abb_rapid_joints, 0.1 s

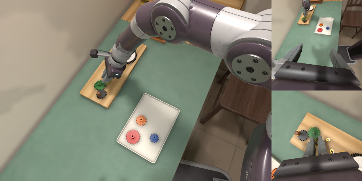R joints 30 81 6 62 64 27 68, 587 -385 878, 46 21 -86, 42 -91 -1, 14. L joints 15 47 -4 119 66 52 0, 430 122 1087, 7 -73 -68, -95 16 -27, 94. Torso joints 864. Base. Camera 349 -53 1542, 13 -41 -90, -98 -22 -5
T_ROB_R: MoveAbsJ [29.9,81.1,5.9,61.7,64.0,27.3,68.4], vmax, fine, tool0;
T_ROB_R: g_MoveTo 13.9;
T_ROB_L: MoveAbsJ [15.4,47.0,-3.8,119.2,65.8,52.4,0.5], vmax, fine, tool0;
T_ROB_L: g_MoveTo 94.0;
Set_torso [864.2];
Set_base [0.0,0.0,0.0];

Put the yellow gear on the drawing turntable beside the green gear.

T_ROB_R: MoveAbsJ [30.6,82.9,4.4,59.5,59.6,31.1,67.6], vmax, fine, tool0;
T_ROB_R: g_MoveTo 0.2;
